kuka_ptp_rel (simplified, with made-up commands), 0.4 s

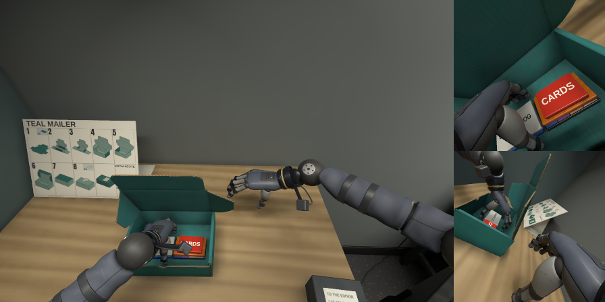R joints 59 39 -75 86 116 -41 -62, 542 -46 979, 6 37 -93, 15 92 37, 88, tips 15 -5 124, 21 98 125, 4 99 125, -12 98 122, -27 98 106. L joints 4 36 -34 121 6 -74 47, 439 190 877, 1 0 -100, -100 -1 -1, 84, tips 11 2 124, 21 -95 126, 4 -100 125, -12 -99 122, -28 -99 105. Torso joints 798. Base. Camera 133 2 1520, 77 2 -64, 3 -100 0

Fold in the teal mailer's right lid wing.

R: PTP_REL {A1 -0.05, A2 0.21, A3 -0.04, A4 0.39, A5 -0.11, A6 0.18, A7 0.12}
R: GRIP(87.9)
L: PTP_REL {A1 1.41, A2 0.42, A3 1.16, A4 4.44, A5 1.96, A6 -5.21, A7 -0.51}
L: GRIP(87.3)
L: SET_thumb({thumb_x 0.7, thumb_y 6.9, thumb_z -1.1})
L: SET_index({index_x 0.0, index_y -3.0, index_z -1.0})
L: SET_middle({middle_x 0.0, middle_y -1.2, middle_z 0.0})
